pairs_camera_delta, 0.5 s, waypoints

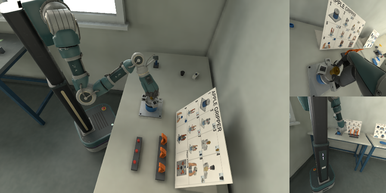R 41 -9 910, 1 61 79, 58 64 -50, 14, tips 16 25 124, 15 65 126, 7 45 62, -10 43 56, -22 42 51. Base. Camera 1653, -1 -61 -79

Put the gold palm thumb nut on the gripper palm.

position x=-2 y=-3 z=+4 rotation rx=-0.6 ry=-17.1 rz=-21.6 grip=+7 thumb thumb_x=+0 thumb_y=-5 thumb_z=+0 index index_x=+0 index_y=+5 index_z=+0 ring ring_x=+0 ring_y=-1 ring_z=+0 little little_x=+0 little_y=+0 little_z=+0 | base forward=+0 left=+0 turn_left=+0.0
